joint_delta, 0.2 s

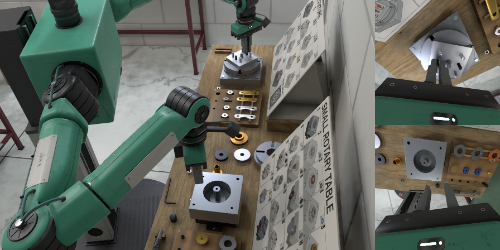R joints 109 90 -94 131 -80 101 -139, 377 -421 204, 0 0 -100, 3 -100 0, 30. L joints 89 48 -90 100 -92 89 -8, 600 258 107, 0 0 -100, -87 -50 0, 7. Torso joints 632. Base. Camera 410 -1024 906, -5 74 -67, 99 -4 -12

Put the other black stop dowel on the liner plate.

R500500500500500500500501 L495498498498498496499493 B500500500
